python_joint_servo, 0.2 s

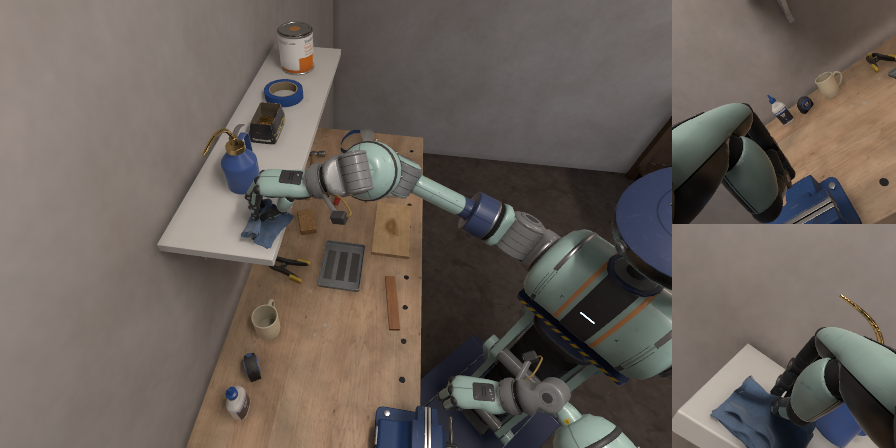R joints 119 56 -77 81 40 -92 49, 617 -516 590, 36 -34 -87, 64 -58 50, 0, tips 15 36 125, 21 51 126, 4 51 126, -12 47 121. L joints 89 27 -84 128 49 -68 63, 435 -71 257, 15 -16 -97, -68 69 -22, 0, tips 21 -44 80, 18 -46 124, 6 -43 75, -10 -40 66. Torso joints 490. Camera 784 -28 1144, -38 -52 -76, -81 59 0
right.servo_j([2.076, 0.982, -1.341, 1.413, 0.703, -1.608, 0.848])
right.gripper.move(0.000)
right.move_thumb(0.015, 0.036, 0.125)
right.move_index(0.021, 0.051, 0.126)
right.move_middle(0.004, 0.051, 0.126)
right.move_ring(-0.012, 0.047, 0.121)
left.servo_j([1.559, 0.470, -1.466, 2.242, 0.863, -1.188, 1.100])
left.gripper.move(0.000)
left.move_thumb(0.021, -0.044, 0.080)
left.move_index(0.018, -0.046, 0.124)
left.move_middle(0.006, -0.043, 0.075)
left.move_ring(-0.010, -0.040, 0.066)
torso.move(0.490)

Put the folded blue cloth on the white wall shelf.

right.servo_j([2.076, 0.974, -1.373, 1.346, 0.702, -1.539, 0.833])
right.move_thumb(0.017, 0.056, 0.117)
right.move_index(0.020, 0.040, 0.122)
right.move_middle(0.005, 0.044, 0.123)
left.servo_j([1.556, 0.470, -1.468, 2.242, 0.859, -1.187, 1.101])
left.move_index(0.017, -0.047, 0.125)
left.move_middle(0.006, -0.043, 0.074)
torso.move(0.491)
